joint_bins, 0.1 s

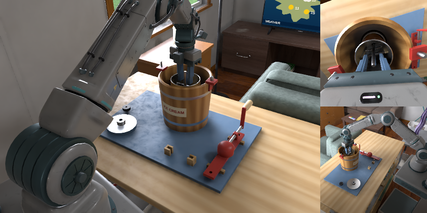R joints -12 54 17 68 -16 60 31, 661 237 193, 0 0 -100, 0 -100 0, 35. Torso joints 580. Base. Camera -44 -383 705, 56 61 -56, 71 -70 -5

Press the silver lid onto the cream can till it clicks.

128 127 128 127 128 129 128 80 128 128 128 128
